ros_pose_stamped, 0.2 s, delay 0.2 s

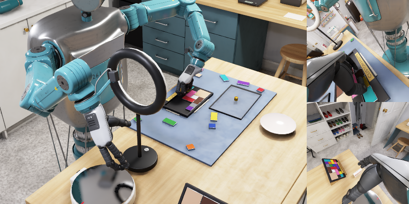R 631 -432 328, 25 61 -75, 50 -75 -44, 96, tips 15 -12 123, 21 106 124, 4 106 125. L 373 255 18, -6 -1 -100, 1 100 -1, 17, tips 17 -24 107, 17 -69 108, 6 -44 67. Base. Camera 1172 -1025 1010, -50 66 -57, 80 60 -1
right_pose: {position: {x: 0.6313, y: -0.4320, z: 0.3284}, orientation: {x: -0.913, y: -0.209, z: -0.202, w: 0.286}}
right_gripper: {position: 0.0960}
right_thumb: {thumb_x: 0.0150, thumb_y: -0.0119, thumb_z: 0.1231}
right_index: {index_x: 0.0212, index_y: 0.1056, index_z: 0.1242}
right_middle: {middle_x: 0.0040, middle_y: 0.1062, middle_z: 0.1253}
left_pose: {position: {x: 0.3729, y: 0.2546, z: 0.0178}, orientation: {x: -0.004, y: -1.000, z: 0.003, w: 0.028}}
left_gripper: {position: 0.0167}
left_thumb: {thumb_x: 0.0173, thumb_y: -0.0245, thumb_z: 0.1066}
left_index: {index_x: 0.0169, index_y: -0.0688, index_z: 0.1081}
left_middle: {middle_x: 0.0063, middle_y: -0.0435, middle_z: 0.0673}
base: {forward: 0.0000, left: 0.0000, turn_left: 0.000}

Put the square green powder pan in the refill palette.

right_pose: {position: {x: 0.6312, y: -0.4321, z: 0.3286}, orientation: {x: -0.913, y: -0.209, z: -0.202, w: 0.286}}
left_pose: {position: {x: 0.3700, y: 0.2406, z: 0.0376}, orientation: {x: -0.020, y: -0.999, z: 0.003, w: 0.028}}
left_gripper: {position: 0.0196}
left_thumb: {thumb_x: 0.0168, thumb_y: -0.0225, thumb_z: 0.1066}
left_index: {index_x: 0.0170, index_y: -0.0720, index_z: 0.1078}
left_middle: {middle_x: 0.0063, middle_y: -0.0430, middle_z: 0.0732}
base: {forward: -0.0001, left: 0.0000, turn_left: 0.000}
